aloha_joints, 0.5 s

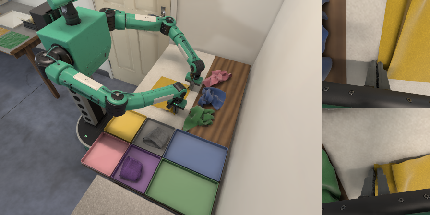R joints 81 6 -101 63 -91 75 -30, 667 21 17, -3 1 -100, -100 4 3, 6. L joints 79 34 -98 70 88 -78 -56, 690 261 13, -8 0 -100, -100 5 8, 2. Torso joints 614. Base. Camera 894 -695 1013, -26 56 -79, 91 42 0
[1.381, 0.596, -1.704, 1.223, 1.542, -1.353, -0.984, 0.02, 1.408, 0.108, -1.767, 1.098, -1.589, 1.315, -0.526, 0.06, 0.614, 0.000, 0.000, 0.000]

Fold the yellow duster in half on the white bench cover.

[1.379, 0.596, -1.705, 1.221, 1.541, -1.350, -0.985, 0.00, 1.424, 0.107, -1.757, 1.086, -1.575, 1.336, -0.541, 0.00, 0.613, 0.000, 0.000, 0.000]
